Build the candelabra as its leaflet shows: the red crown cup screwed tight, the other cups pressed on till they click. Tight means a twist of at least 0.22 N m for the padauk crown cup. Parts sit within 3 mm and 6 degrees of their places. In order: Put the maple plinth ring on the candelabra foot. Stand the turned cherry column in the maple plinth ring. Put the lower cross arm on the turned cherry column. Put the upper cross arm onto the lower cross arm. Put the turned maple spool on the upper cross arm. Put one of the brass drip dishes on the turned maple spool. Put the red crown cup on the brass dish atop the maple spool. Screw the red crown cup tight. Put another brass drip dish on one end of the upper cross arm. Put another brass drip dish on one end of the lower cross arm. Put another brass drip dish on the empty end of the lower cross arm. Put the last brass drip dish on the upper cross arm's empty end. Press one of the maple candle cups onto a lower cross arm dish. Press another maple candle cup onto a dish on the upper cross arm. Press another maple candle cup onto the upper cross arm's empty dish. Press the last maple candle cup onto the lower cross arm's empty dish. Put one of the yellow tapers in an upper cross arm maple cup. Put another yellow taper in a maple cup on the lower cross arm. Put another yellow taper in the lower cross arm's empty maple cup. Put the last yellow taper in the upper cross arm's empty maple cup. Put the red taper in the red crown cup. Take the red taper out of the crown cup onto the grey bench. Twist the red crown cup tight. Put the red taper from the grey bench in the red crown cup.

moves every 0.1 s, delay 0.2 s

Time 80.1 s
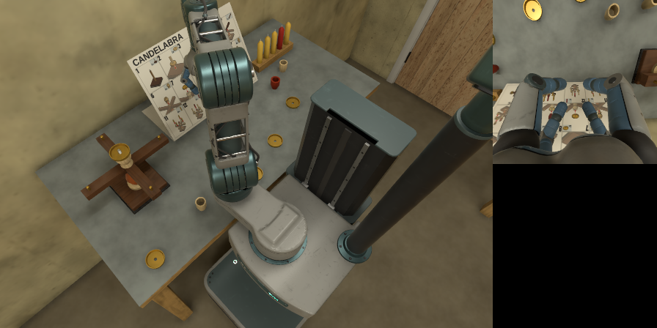C559 R477687429500600499400500507048t500467658i534500658m500534658r466500658e492606360

R544528537501513500500
R543528538501512500500
R543526539501512500500
R544523539501511499500
R544522540501510499500
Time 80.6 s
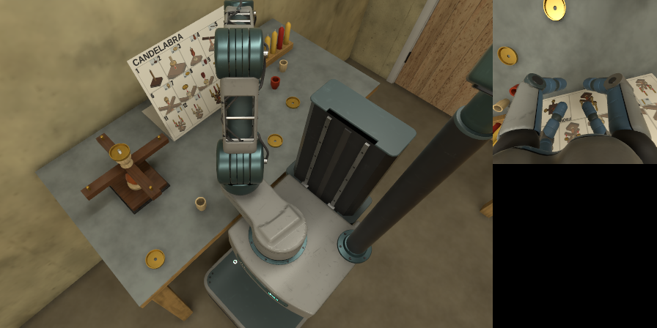C559 R501702449499600499405500530048t500467658i534500658m500534658r466500658e500611382

R543521541501510500500
R543520542501509500500
R541519541501508500500
R534516535501506500500
R525513526501504500500
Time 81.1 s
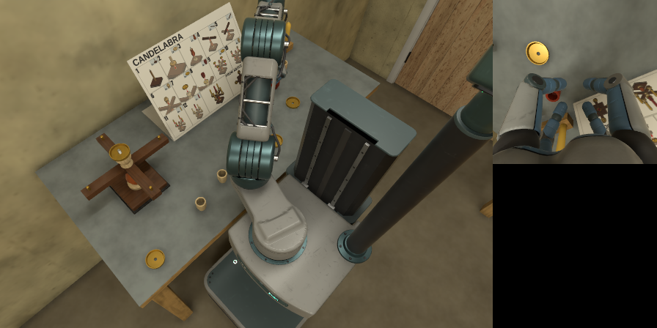C559 R524713471500600499411500547048t500467658i534500658m500534658r466500658e514624404

R513507514
hold
R498500501
hold
R499502501
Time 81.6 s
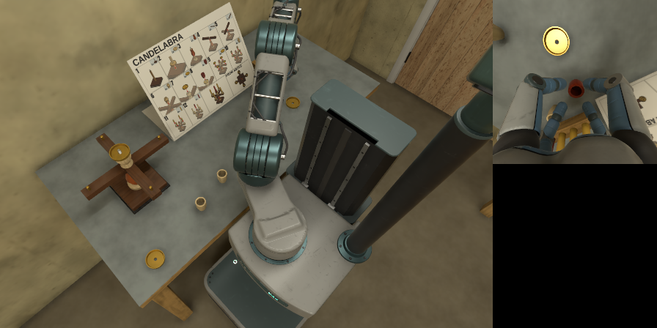C559 R531716478500600500413500550048t500467658i534500658m500534658r466500658e519629410

R498510502
R496519503
R497522502
R500519501t500506500i495500500m500494500r505500500
R501511500
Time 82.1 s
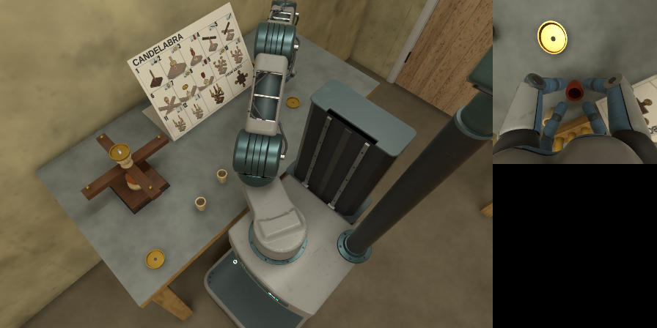C559 R530723479500600500413500550048t500467658i534500658m500534658r466500658e519632412

Rt500506500i494500500m500494500r505500500
Rt500506500i494500500m500494500r505500500
Rt500506500i495500500m500494500r505500500
Rt500506500i494500500m500494500r505500500
Rt500501499i500500499m500499499r505500500
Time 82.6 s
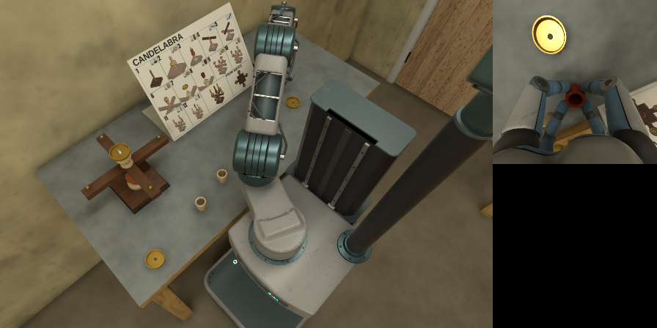C559 R530726479500600500413500550032t500475658i526500658m500526658r473500658e519633413

Rt500504499i497500499m500496499r501500500
Rt500511495i486500494m500485493r512500495
Rt500518491i475500488m500474487r522500488
R499499499t500517492i477500489
R499490499500499500500r520500490
R497481497500497500500
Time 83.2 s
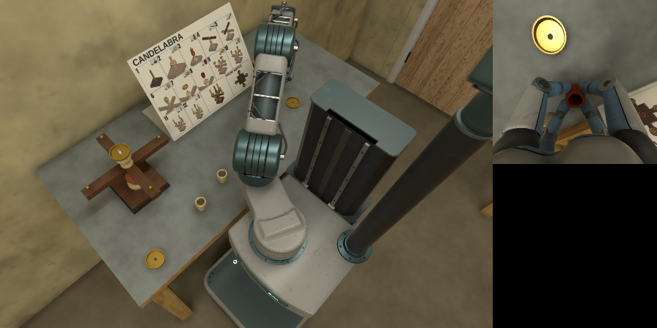C559 R530726479500600500413500550029t500477658i524500658m500525658r476500657e519633413

R489475488500492500500
R479474477500485500500
R469471468500478500500i476500488m500474487r521500489
R463469462500472500500t500518491i473500486m500471485r524500487
R460470459500468500500t500520490i471500484m500469483r527500485e478469458
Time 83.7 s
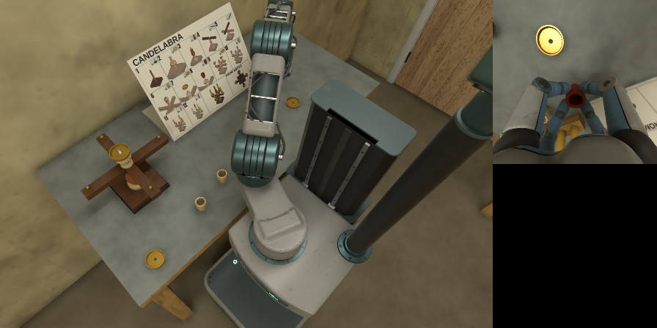C559 R524715472500600500406500535029t500477658i524500658m500525658r476500657e513623403

R458472457499466499500t500521489i470500483m500467481r528500484e480473457
R457474458499464499500e480479458
R455476459499463500500
R453478459499462500500
R453480459499462500500
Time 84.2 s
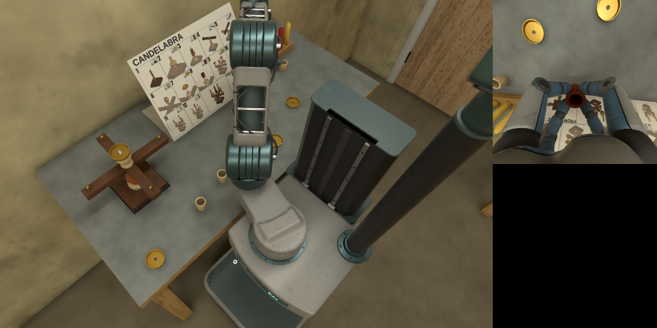C559 R502700450500600501403501475028t500477658i524500658m500525658r477500657e502609379

R452482459499462500500
R451483459499462500500
R451483458499463500500
R453482458499463500500
R455480458499464500500
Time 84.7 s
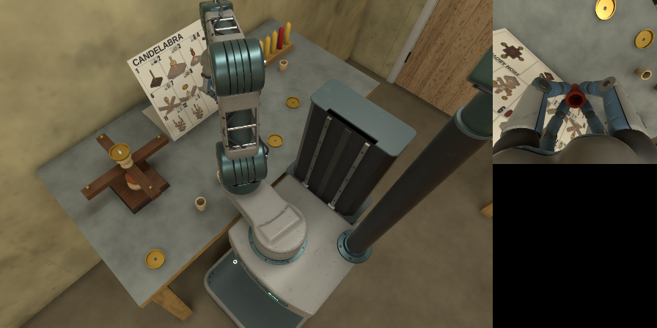C559 R477690428500600501442501418028t500477658i524500658m500525658r477500657e496606359

R456479457499466500500
R457478456499468500500
R457478456499469500500
R457478455499471500500
R457479455499472500500
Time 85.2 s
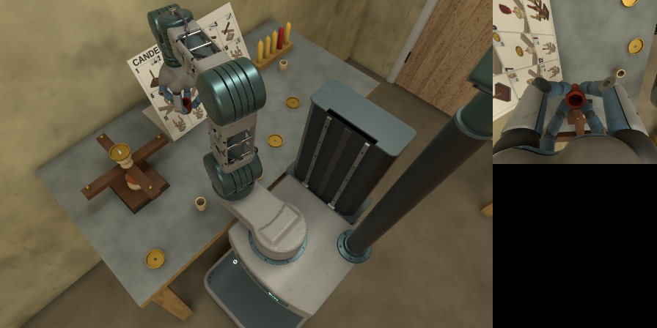C559 R453679405500600501502501400028t500477658i524500658m500525658r477500657e495605345

R458482454499474500500
R458485454499476500500
R457490454499479501500
R458495455500481501500
R464502462500485500500
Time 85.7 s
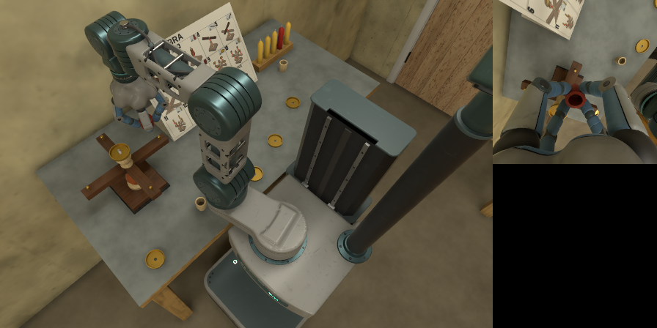C559 R431669380501600500549500413028t500477658i524500657m500525658r477500657e490605340

R473507472500490500500t500518491i473501485m501471484r525501486
R485506486499495501500t500520491i471501484m501469483r527501485
R495502496t500520490i470501483m501467481r528501484
Ri470501483m501467481r528501484
R501500501t500515493i477501488m501475487r521501489
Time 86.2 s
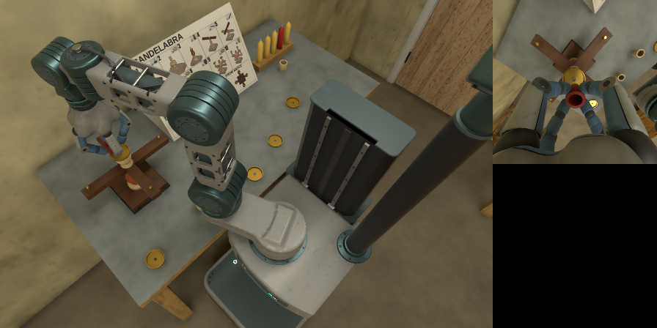C559 R417671365500600500565500424028t500477658i524500658m500525658r476500657e484605338

R501500502i478501489m501476488r520501490
R501501508i478501489m501476488r520501490
R501503513500500499500i478501489m501475487r520501489
R500506510i478501489m501475487r521501489
R500508503i478501489m501475487r521501489
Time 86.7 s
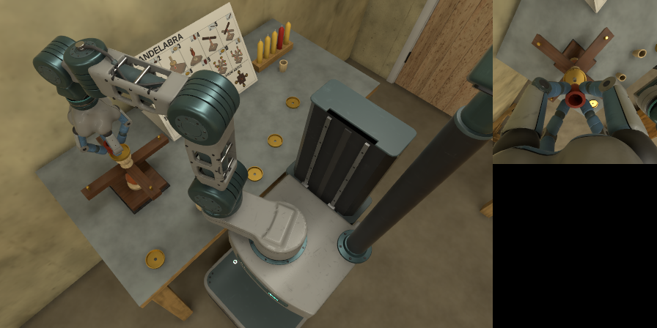C559 R417671367500600500565500424028t500477658i524500658m500525658r476500657e483605340

R500509500i478501489m501475488r521501490
R500510500i478501489m501475488r521501490
R500507500i478501489m501475487r521501489
Ri478501489m501475487r521501489
Rt500517492i475501487m501473485r524501487
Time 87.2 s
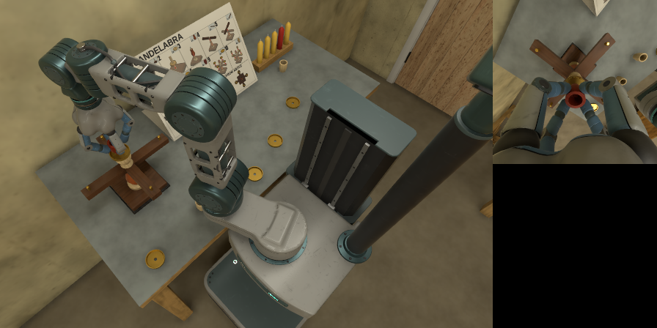C559 R417675369501600500565499424028t500477658i524500657m500525658r476500657e483605340

Rt500519491i473501485m501470484r526501486
R501502500500504500500t500520490i471501483m501469482r528501484
R500502500500524500500t500518491i473501485m501471484r526501486
R500502500501546501500t500517492i475501487m501472485r524501487
R500501499501557500500i476501487m501473486r523501487
R500501500500560500500t500516493i477501488m501474487r523501488
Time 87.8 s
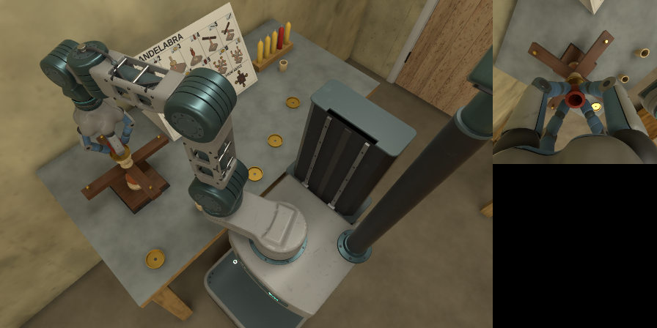C559 R417675369500600500546499411028t500477658i524500657m500524658r476500657e482605338

R500502500500560500500i477501488m501475487r522501488
R500501499500560500500i477501488m501475487r522501489
R500501500500560500500i478501489m501475488r521501489
R499501500500560499500t500515493i478501489m501476488r521501489
R499501500500560499500i478502489m501476488r521501489
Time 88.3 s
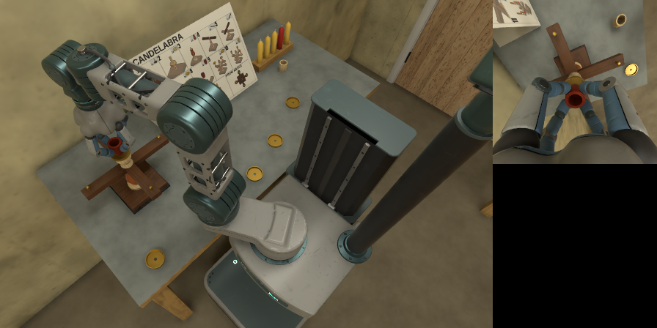C559 R417675369500600500443499418028t500477658i524500657m500524658r476500657e480605333

R499501500500559500500i478502489m501476488r521502489
R499501500501559500500i478502489m501476488r521502489
R499501500500560500500i478502489m501476488r521502489
R499501500500560500500i478502489m501476488r521502489
R499501500500560500500i478502489m501476488r521502489
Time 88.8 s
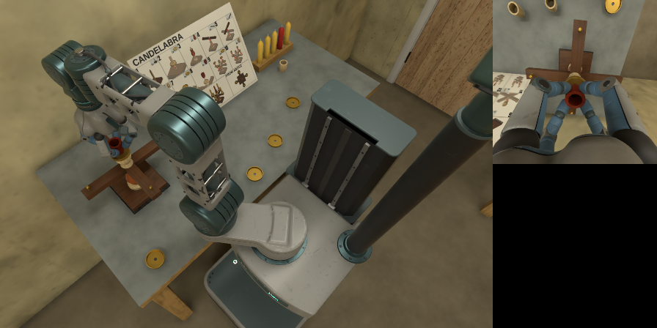C559 R417675369500600500401500512028t500477658i524500657m500524658r476500657e477606328

R499501500500560500500i478502489m501476488r521501489
R499501501500560500500i478502489m501476488r521501489
R499501501500560500500i478502489m501476488r521501489
R500501501500560500500i478502489m501476488r521501489
R500501501500560500500i479501489m501476488r521501489
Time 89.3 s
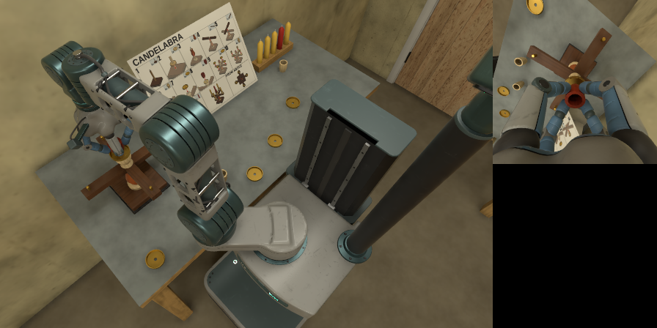C559 R417675369500600500465500594028t500477658i524500657m500524658r476500657e474606325

R500501501500560500500i479501489m501476488r521501489
R500501501500560500500i478501489m501476488r521501489
R500501501500560500500i479501489m501476488r521501489
R500501501500560500500i479501489m501476488r521501489
R500501501500560500500t500511495i484501492m501482491r516501492
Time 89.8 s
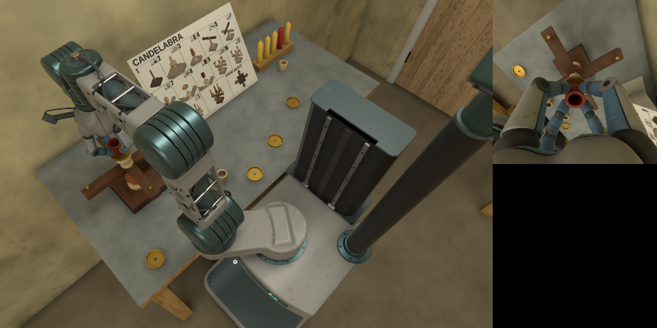C559 R417676369500600500567500575028t500477658i524500657m500524658r476500657e472607323

R500501501500560500500t500504499i494500498m500494498r506500498
R501501501500552500500t500499500i501500500m500501500r499500500
R501501500500512500500t500497500i503500500m500503500r497500500
R500501500500469500500t500495500i505500500m500505500r495500500
R500500500500447500500t500491499i509500500m500508499r491500500
